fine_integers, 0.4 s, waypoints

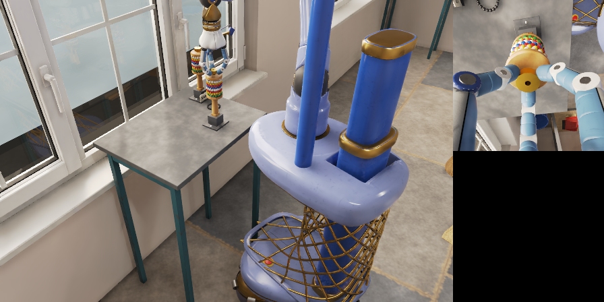R 389 126 1025, 0 0 -100, -91 42 0, 22, tips 0 -20 146, 16 9 145, -16 9 146. Base. Camera -609 891 1609, 62 -51 -60, -64 -76 -2
38923,12650,102538,-16846,26495,2,2231,0,-1992,14574,1618,944,14546,-1626,946,14566,0,0,0

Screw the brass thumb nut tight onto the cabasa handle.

38939,12679,102516,-11919,29043,2,744,0,-1085,14180,439,323,13951,-485,279,13963,1,14,0
